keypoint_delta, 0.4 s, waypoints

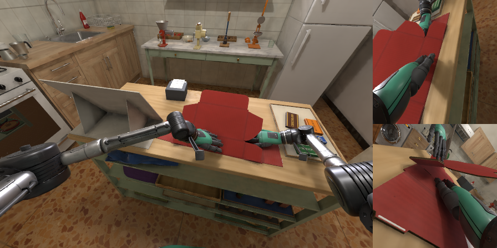R 312 567 423, -36 92 16, -89 -39 22, 30, tips 55 103 75, 26 143 97, 3 153 102, -18 145 97, -40 123 85. L 52 488 336, -10 99 3, -88 -8 -47, 29, tips 55 -104 74, 27 -143 97, 5 -152 103, -19 -147 95, -40 -123 85. Base. Head 4 39. Camera 1338, 0 69 72, 100 0 0

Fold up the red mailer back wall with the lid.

R500508496489494501516507494t503499500i503489511m505491509r500499500l500500500 L505515509489496490496502496t500500500i500500500m498497493r496500500l500500500 B500500500 E500500
